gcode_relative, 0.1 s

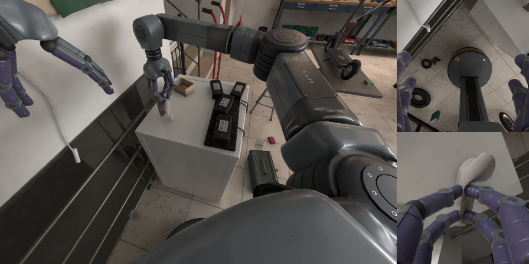R 710 -161 1003, 0 -1 -100, -26 97 0, 0, tips 22 -8 177, 22 11 177, -22 7 176, -22 -11 176. L 525 104 1216, 0 0 -100, 0 -100 0, 151, tips 22 88 176, 22 -88 176, -22 -88 176, -22 88 176. Head -28 50. Camera 118 -36 1424, 56 -30 -77, -47 -88 0

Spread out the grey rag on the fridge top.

T1 G91 G1 X1.7 Y-6.6 Z10.4 A0.0 B0.0 C1.8 S0.0
